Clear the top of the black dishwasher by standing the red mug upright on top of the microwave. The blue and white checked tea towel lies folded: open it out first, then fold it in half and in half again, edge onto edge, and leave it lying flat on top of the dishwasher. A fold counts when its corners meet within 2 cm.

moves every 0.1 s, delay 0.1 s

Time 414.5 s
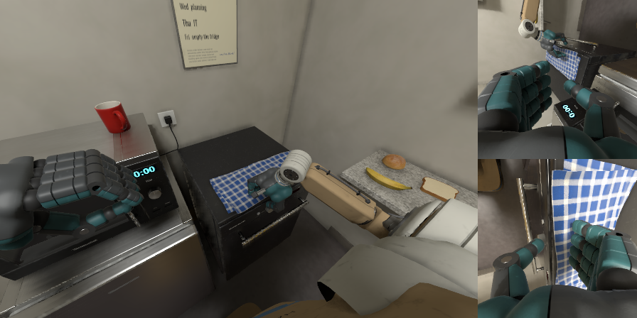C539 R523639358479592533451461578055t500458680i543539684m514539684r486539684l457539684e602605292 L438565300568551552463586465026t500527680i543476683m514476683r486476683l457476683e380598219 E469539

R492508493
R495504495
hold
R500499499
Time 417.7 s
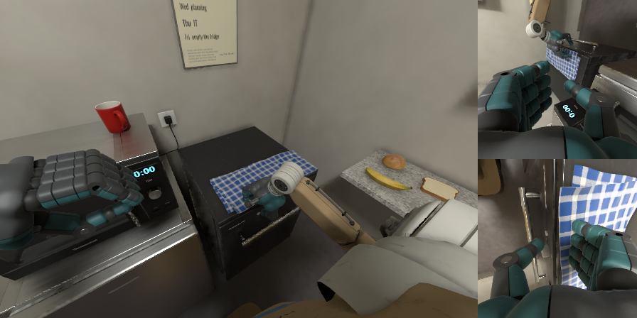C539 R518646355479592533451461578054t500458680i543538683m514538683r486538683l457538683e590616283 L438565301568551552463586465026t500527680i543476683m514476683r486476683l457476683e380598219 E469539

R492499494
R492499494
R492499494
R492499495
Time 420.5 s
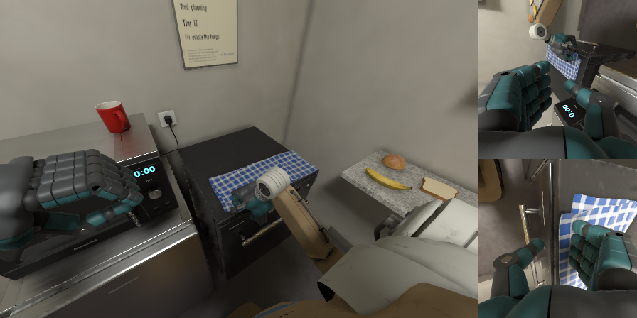C539 R508647351479592533451461578055t500458680i543539683m514539683r486539683l457539683e570626275 L438565301568551553463586465026t500527680i543476683m514476683r486476683l457476683e380598219 E469539

hold
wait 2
R500492499
R500484499
R500482499500497500500
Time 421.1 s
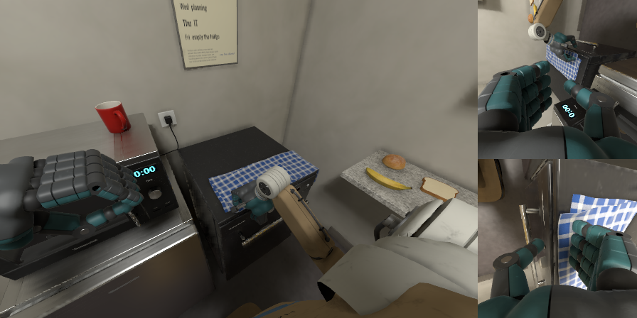C539 R508645351479592533451461578055t500458680i543539683m514539683r486539683l457539683e570626275 L438565301568551553463586465026t500527680i543476683m514476683r486476683l457476683e380598219 E469539

R500483499500492500500
R500485499500488501500
R498487498500485501500
R496488497500484501500
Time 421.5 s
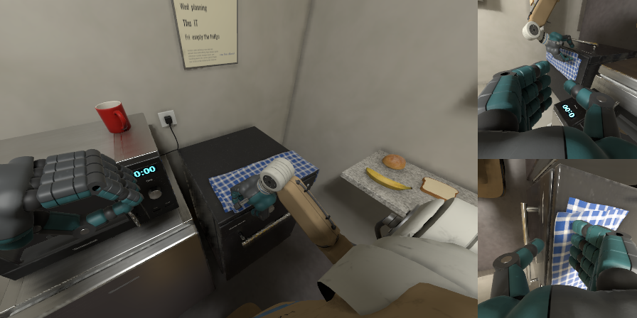C539 R508639351475592531441461571055t500458680i543539683m514539683r486539683l457539683e576623283 L438565301568551553463586465026t500527680i543476683m514476683r486476683l457476683e381598219 E469539

R494488496500483501500
R493490495500483501500
R492492494500484501500
R490494494501484501500
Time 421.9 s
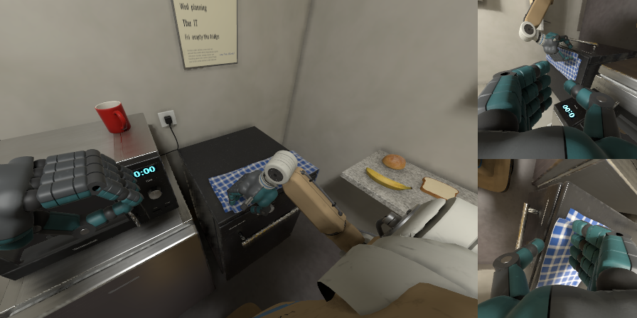C539 R505635349468592524426460554055t500458680i543539683m514539683r486539683l457539683e583618290 L438565301568551553463586465026t500527680i543476683m514476683r486476683l457476683e380598219 E469539

R490495494501485501500
R494497495500491500500
hold
hold
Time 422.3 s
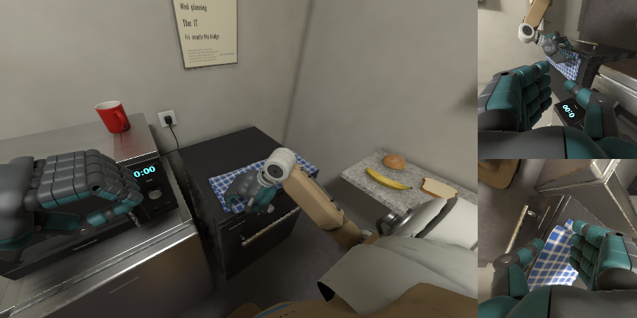C539 R501634347464591519418459540055t500458680i543539683m514539683r486539683l457539683e582617293 L438565300568551553463586465026t500527680i543476683m514476683r486476683l457476683e380598219 E469539

hold
Rt500504501i500498501m500498501r500498501l500498501
Rt500525504i500493506m500493506r500493506l500493506
Rt500552501i500488511m500488511r500488511l500488511
Rt500574488i500481510m500481510r500481510l500481510
Rt500573477i500483506m500483506r500483506l500483506
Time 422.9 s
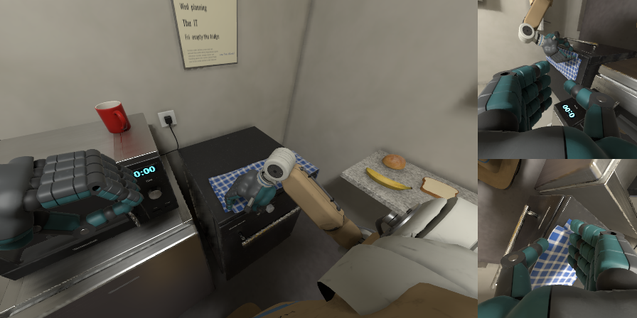C539 R501634347464591519418459540033t500475685i543534690m514534690r486534690l457534690e582617293 L438565300568551552463586465026t500527680i543476683m514476683r486476683l457476683e380598219 E469539

Ri500486502m500486502r500486502l500486502
R500498499t500535480
Rt500523486i500487498m500494499r500494499l500487498
Rt500514490i500482491m500477490r500477490l500482491
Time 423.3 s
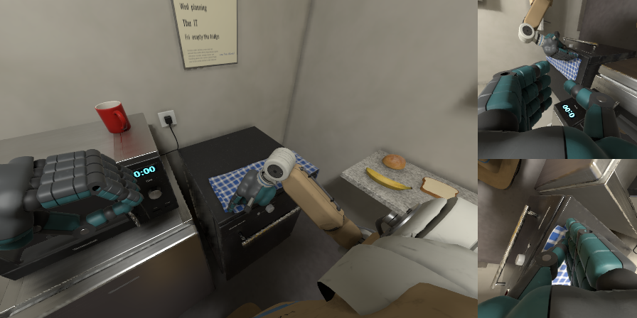C539 R501634347464591519418459540000t500516683i543528697m514529697r486529697l457528697e582617293 L438565300568551552463586465026t500527680i543476683m514476683r486476683l457476683e380598219 E469539

Rt500501494i500478475m500480476r500480476l500478475
Rt500488497i500480455m500483456r500483456l500480455
Rt500483497i500484457m500487458r500487458l500484457
Ri500481462m500484467r500484467l500481462
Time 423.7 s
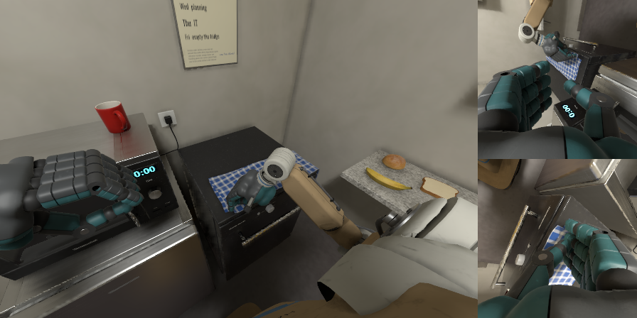C539 R501634347464591519418459540000t500519678i543527684m514528684r486528684l457527684e582617293 L438565300568551552463586465026t500527680i543476683m514476683r486476683l457476683e380598219 E469539

Rt500476509i500478472m500482473r500482473l500479472
Rt500476513i500479478m500484479r500484479l500479478
Rt500479514
Rt500477517m500490486r500490486
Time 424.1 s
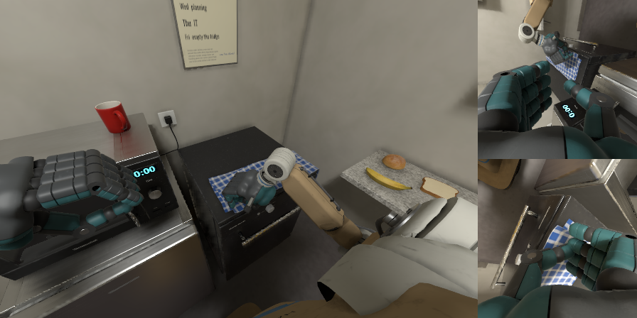C539 R501634347464591519418459540000t500520661i543530664m514530664r486530664l457530664e582617293 L438565300568551552463586465026t500527680i543476683m514476683r486476683l457476683e380598219 E469539

Rt500476518i500482485m500487486r500487486l500482485
Rt500476519m500488486r500488486
Rt500482513
Rt500492506i500492494m500497495r500497495l500492494
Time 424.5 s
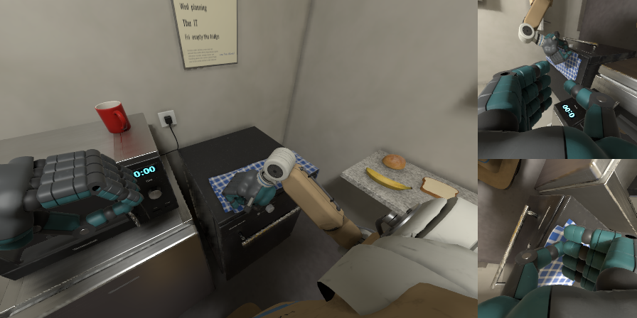C539 R501634347464591519418459540000t500503673i543518651m514518651r486518651l457518651e582617293 L438565300568551552463586465026t500527680i543476683m514476683r486476683l457476683e380598219 E469539

Rt500498503m500498497r500498497
Rm500498498r500498498
Rt500501502m500499499r500499499
R498501500t500503501i500497499m500499500r500499500
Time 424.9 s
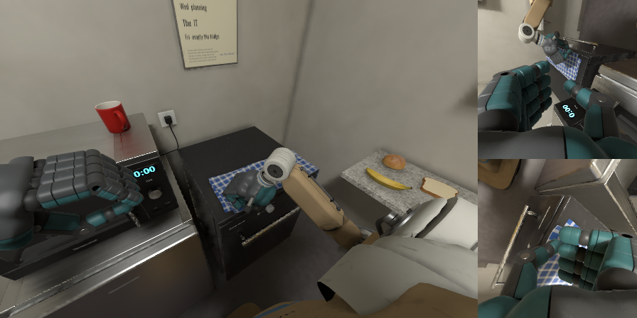C539 R501634347464591519418459540000t500496679i543512646m514512646r486512646l457512646e582617293 L438565300568551552463586465026t500527680i543476683m514476683r486476683l457476683e380598219 E469539

R495506501t500502501
R492510501m500499500r500499500
R491512502t500501500
R492511502t500501500
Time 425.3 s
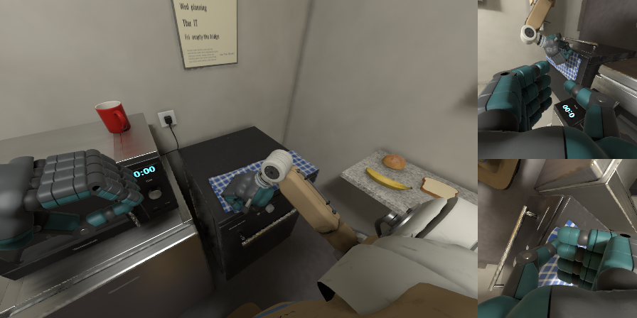C539 R499637348464591518418459540000t500498680i543511645m514511645r486511645l457511645e578619290 L438565300568551552463586465026t500527680i543476683m514476683r486476683l457476683e380598219 E469539

R492510502t500501500l500499500
R494507501t500501500
Rt500502501m500499500r500499500
hold
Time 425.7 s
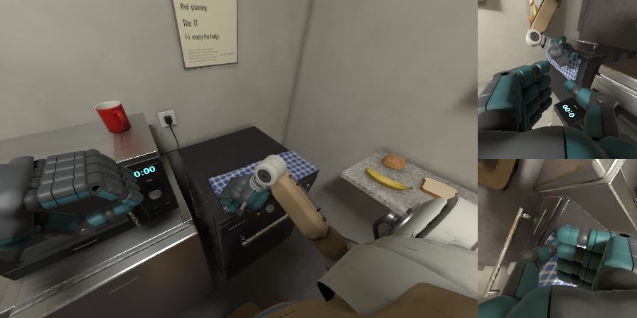C539 R496642349464591518418459541000t500498680i543510645m514510645r486510645l457510645e571623287 L438565300568551552463586465026t500527680i543476683m514476683r486476683l457476683e381598219 E469539

Rt500501500
hold
R502500498
R503503497
R504505496
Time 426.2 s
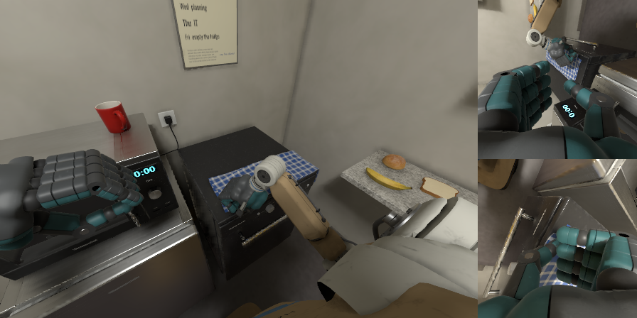C539 R496642349464591519418459540000t500500680i543509645m514509645r486509645l457509645e571623286 L438565300568551553463586465026t500527680i543476683m514476683r486476683l457476683e380598219 E469539

R502505497
R500503498
R498502498t500499501
R496501497
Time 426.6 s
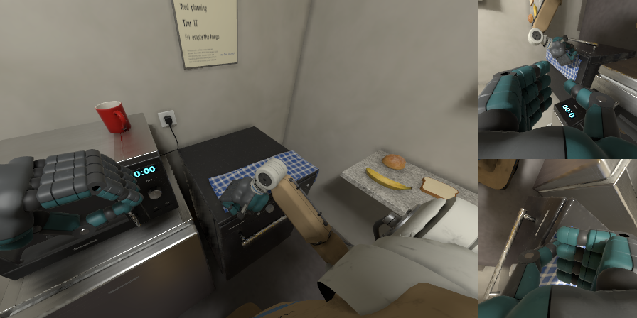C539 R497644348464591519418459540000t500502679i543509645m514509645r486509645l457509645e572624284 L438565301568551553463586465026t500527680i543476683m514476683r486476683l457476683e380598219 E469539

R495501496t500497502
R493500495
R492500494t500495503
R492500494
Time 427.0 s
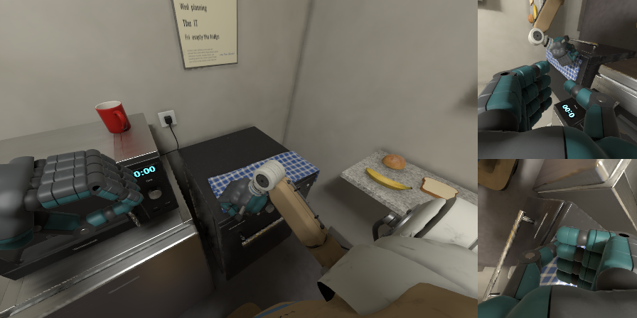C539 R495644347464591519418459540000t500503679i543509645m514509645r486509645l457509645e568625282 L438566301568551552463586465026t500527680i543476683m514476683r486476683l457476683e380598219 E469539

R493501494t500495503
R494501495t500494503
R495501496
R496501497
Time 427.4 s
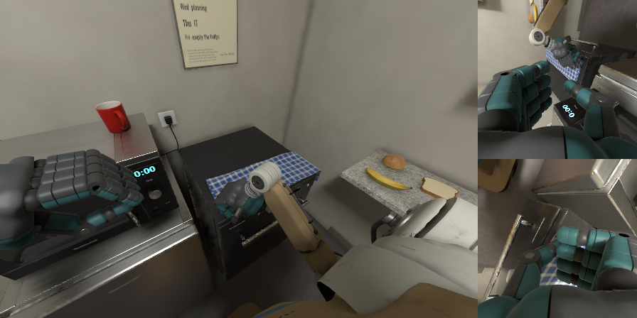C539 R492644345464591519418459540000t500502679i543509645m514509645r486509645l457509645e562627279 L438565301568551553463586465026t500527680i543476683m514476683r486476683l457476683e381598219 E469539

Rt500493504
R499501498
Rt500492504
hold
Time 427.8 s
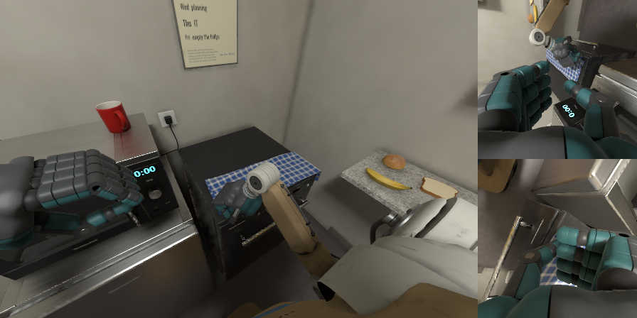C539 R491644344464591519418459540000t500502680i543509645m514509645r486509645l457509645e560627278 L438565301568551553463586465026t500527680i543476683m514476683r486476683l457476683e381598219 E469539

hold
Rt500492503
hold
Rt500491503
R501499499
R500494500
R499492505t500492504
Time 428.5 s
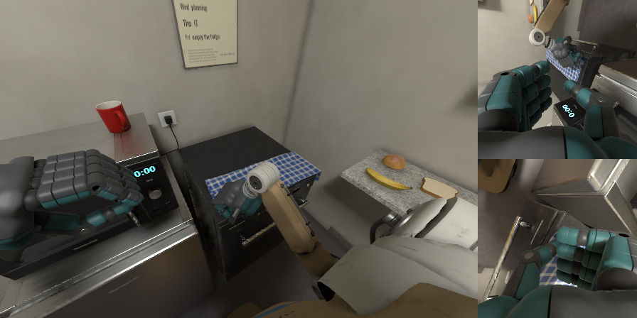C539 R490643344464591519418459540000t500499681i543509645m514509645r486509645l457509645e560627278 L438566301568551553463586465026t500527680i543476683m514476683r486476683l457476683e381598219 E469539

R497492513t500495503
R495495518t500503499
R494500519t500506497
R495504514
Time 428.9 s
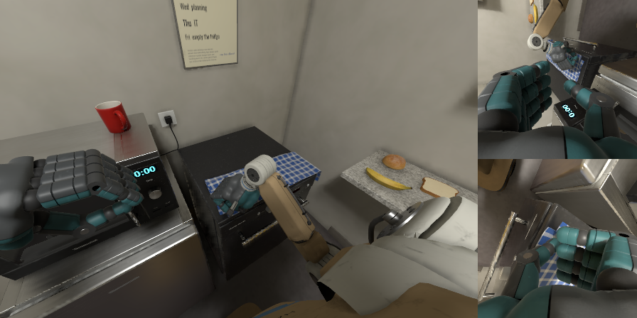C539 R488642350464591518418460541000t500494683i543509645m514509645r486509645l457509645e560626285 L438565301568551553463586465026t500527680i543476683m514476683r486476683l457476683e381598219 E469539

R498506506
R501505499t500503499
R503503496
R503502495
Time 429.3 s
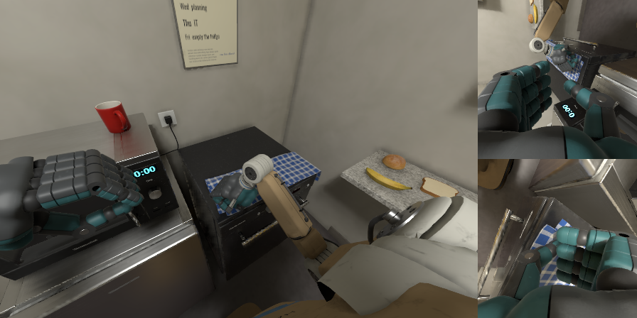C539 R488644353464591519418459540000t500501680i543509645m514509645r486509645l457509645e559625287 L438565300568551553463586465026t500527680i543476683m514476683r486476683l457476683e381598219 E469539

R504501494
R505500492t500497502
R505500491t500496502
R505500492
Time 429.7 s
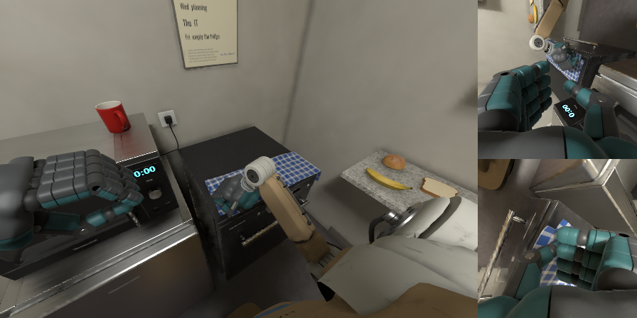C539 R489644350464591519418459540000t500503679i543509645m514509645r486509645l457509645e560626285 L438566300568551552463586465026t500527680i543476683m514476683r486476683l457476683e381598219 E469539

R504500493t500495502
R503498495
R502493497t500495503
R504488496501499503500t500495502
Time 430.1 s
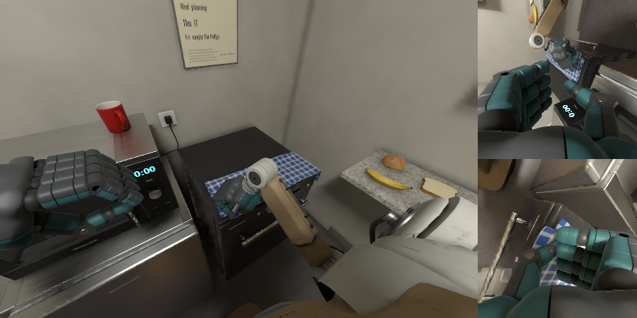C539 R490643348464591519418459540000t500501680i543509645m514509645r486509645l457509645e561626283 L438565300568551552463586465026t500527680i543476683m514476683r486476683l457476683e381598219 E469539

R506485493503497508500t500498501
R509485489505496512500t500501500
R510485487506495514500t500502499
R510486487506495515500
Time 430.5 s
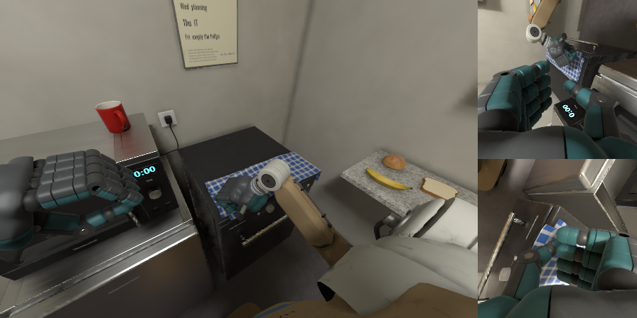C539 R493638345452585522422447534000t500499681i543509645m514509645r486509645l457509645e574623282 L438565300568551552463586465026t500527680i543476683m514476683r486476683l457476683e381598219 E469539

R509489487506495516500
R509491486506495516500
R509493485506496516500
R509494485506497516500
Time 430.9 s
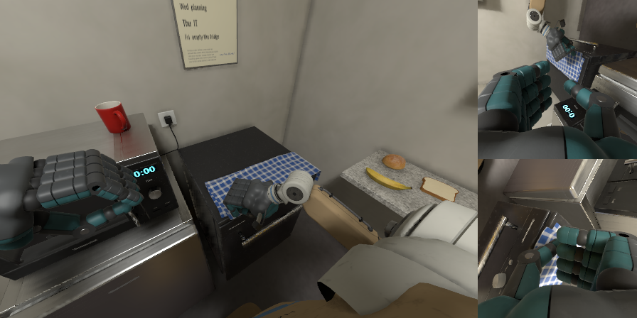C539 R496634340434571524433429524000t500500681i543509645m514509645r486509645l457509645e599613276 L438565301568551552463586465026t500527680i543476683m514476683r486476683l457476683e380598219 E469539

R509496486506497516500
R508497489505498512500
hold
R501498499501500502500
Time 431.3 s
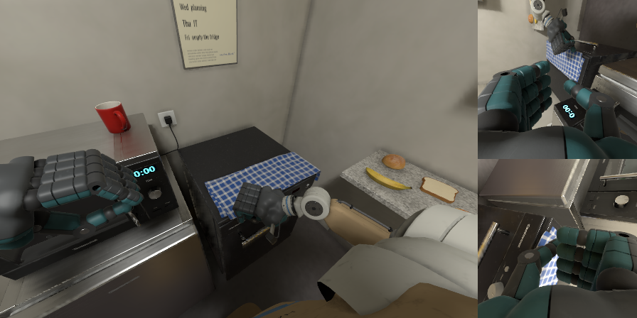C539 R499632335421555526447417517000t500500681i543509645m514509645r486509645l457509645e613602265 L438565301568551552463586465026t500527680i543476683m514476683r486476683l457476683e380598219 E469539

hold
hold
Rt500496502i500502505m500502505r500502505l500502505
Rt500473509i500518524m500518524r500518524l500518524
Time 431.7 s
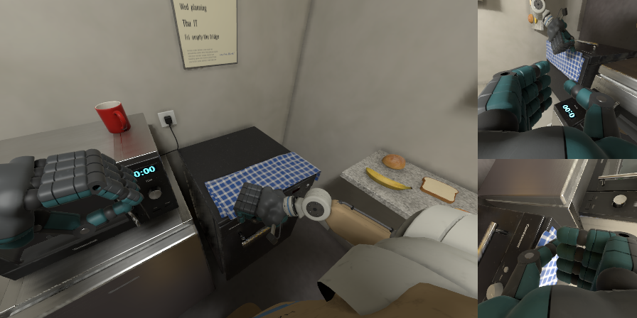C539 R499632336420555526448416516000t500500681i543509645m514509645r486509645l457509645e614601264 L438565301568551552463586465026t500527680i543476683m514476683r486476683l457476683e380598219 E469539

Rt500444510i500549539m500549539r500549539l500549539
Rt500421503i500569533m500569533r500569533l500569533
Rt500432497i500561516m500561516r500561516l500561516
Rt500453492
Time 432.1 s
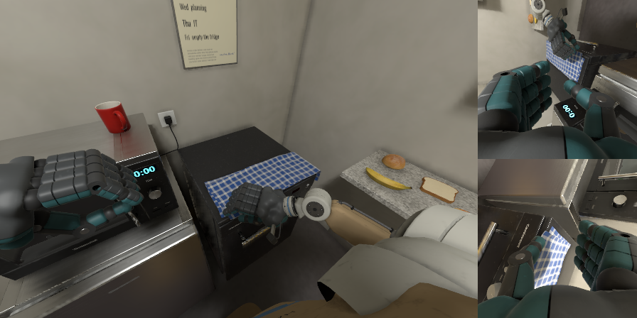C539 R499632336420555526448416516091t500447692i543564686m514564686r486564686l457564686e614601264 L438565301568551552463586465026t500527680i543476683m514476683r486476683l457476683e380598219 E469539

Rt500467489
R500499498i500510498m500510498r500510498l500510498
Ri500507498m500507498r500507498l500507498
R498493500500500499500
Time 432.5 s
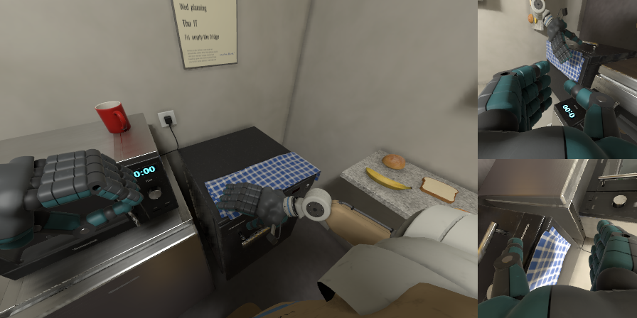C539 R499632335420555526448416516156t500409683i543590685m514590685r486590685l457590685e614601264 L438565301568551552463586465026t500527680i543476683m514476683r486476683l457476683e380598219 E469539

R495484502499500498500
R490476504499500497500
R486473507499500496500
R482478510498500495500
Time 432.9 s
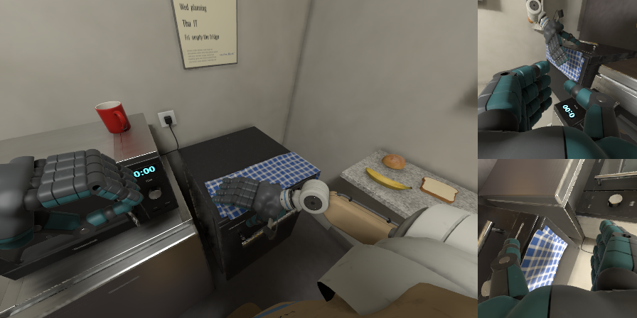C539 R496626337422558525445418518156t500405681i543593684m514593684r486593684l457593684e614600271 L438565301568551553463586465026t500527680i543476683m514476683r486476683l457476683e380598219 E469539

R478486514498500494500
R476494518498500493500
R475498519498500493500
R476500519498500494500
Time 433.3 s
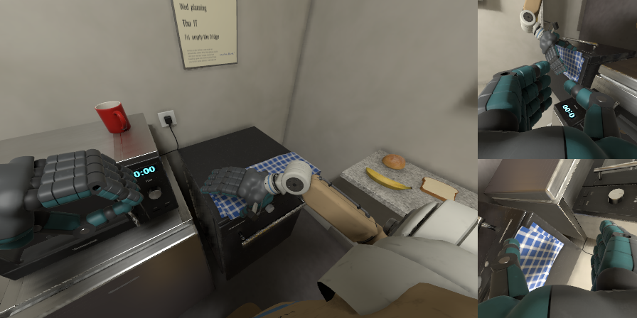C539 R487621344428565524438424520156t500404680i543593684m514593684r486593684l457593684e600610284 L438565301568551552463586465026t500527680i543476683m514476683r486476683l457476683e380598219 E469539

R477502519498500494500
R480503517499499495500
R483503515
R487504513500500499500
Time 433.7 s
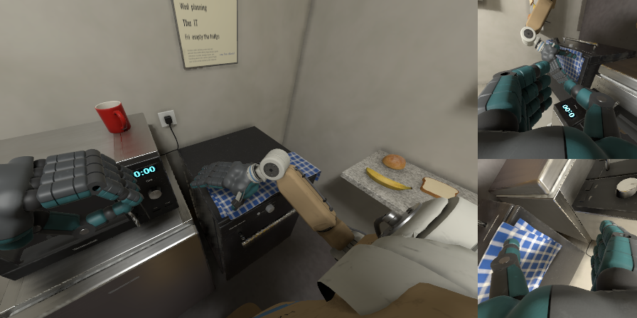C539 R477623352433571521432430521156t500404680i543593684m514593684r486593684l457593684e578619292 L438565300568551553463586465026t500527680i543476683m514476683r486476683l457476683e381598219 E469539

R490506510
R494504507
R498501503
hold
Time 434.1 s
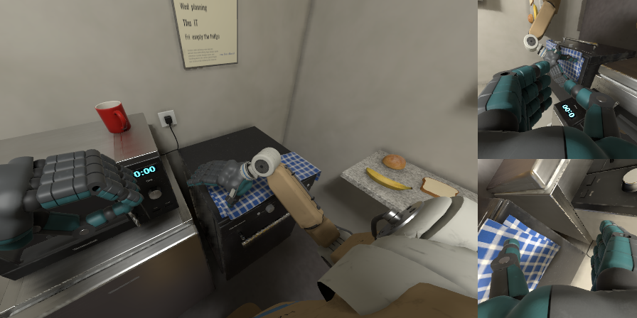C539 R474626356434572521432430522156t500404680i543593684m514593684r486593684l457593684e570621294 L438565300568551553463586465026t500527680i543476683m514476683r486476683l457476683e381598219 E469539

hold
hold
R500502499
R500505499
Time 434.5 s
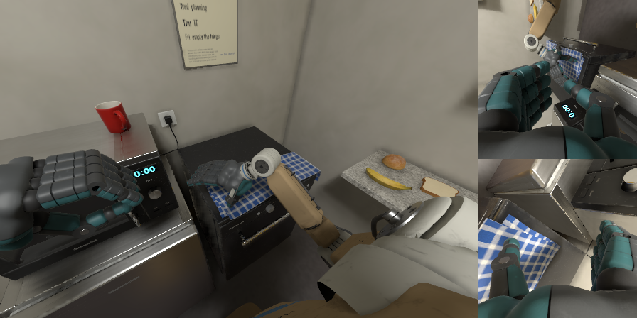C539 R473626356434572521432430522156t500404680i543593684m514593684r486593684l457593684e569621294 L438565300568551553463586465026t500527680i543476683m514476683r486476683l457476683e380598219 E469539

R500505499
R501503499
R502503498
R503503496
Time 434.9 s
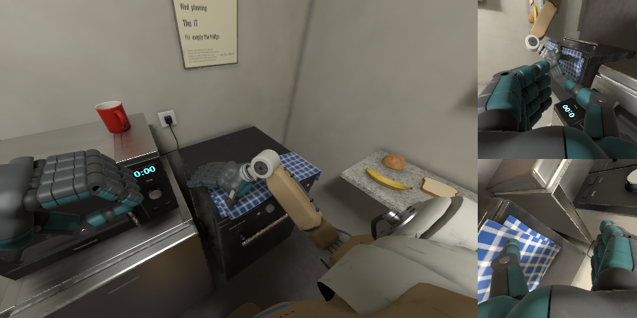C539 R473627356434572521431431521156t500405681i543593684m514593684r486593684l457593684e569622293 L438565300568551553463586465026t500527680i543476683m514476683r486476683l457476683e381598219 E469539

R504502494t500497499
R505502493
R505502493500501501500
R505501494t500495498
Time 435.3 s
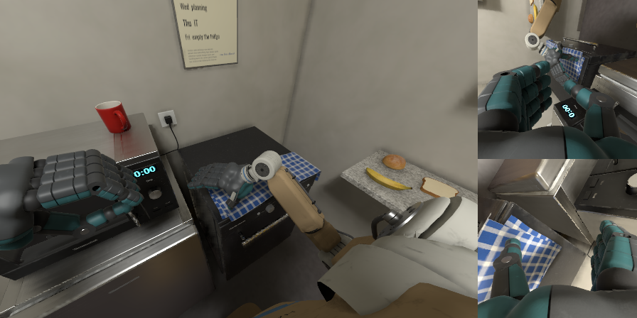C539 R475627354434572521431431521156t500406682i543593684m514593684r486593684l457593684e570622291 L438566300568551552463586465026t500527680i543476683m514476683r486476683l457476683e381598219 E469539

R503496496
R502490497t500499498i500497500m500497500r500497500l500497500
R506488494501500503500t500507499i500492500m500492500r500492500l500492500
R511490489501500504500t500512500i500488500m500488500r500488500l500488500
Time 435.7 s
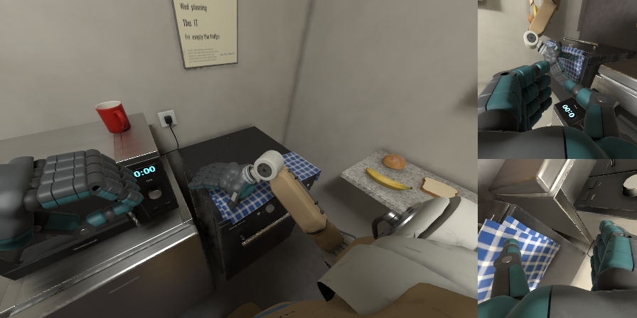C539 R476625353434572522432430522156t500404681i543591684m514591684r486591684l457591684e571621291 L438565300568551552463586465026t500527680i543476683m514476683r486476683l457476683e381598219 E469539

R515493485501500505500t500511500i500489500m500489500r500489500l500489500
R516494485502500505500t500510500i500489500m500489500r500489500l500489500
R515496485502500504500t500510500i500489500m500489500r500489500l500489500
R513498486501500504500t500510500i500489500m500489500r500489500l500489500
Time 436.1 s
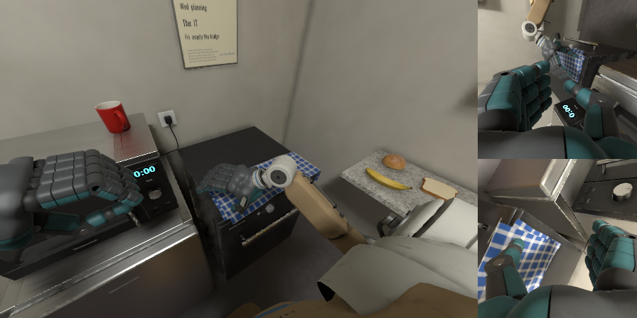C539 R482623347429567523436426520134t500417681i543577684m514577684r486577684l457577684e584618287 L438565300568551553463586465026t500527680i543476683m514476683r486476683l457476683e380598219 E469539

R512501487501500503500t500509499i500489500m500489500r500489500l500489500
R512502487501500503500t500509499i500489500m500489500r500489500l500489500
R512503487501499503500t500509499i500489500m500489500r500489500l500489500
R512504488501499503500t500510500i500489500m500489500r500489500l500489500
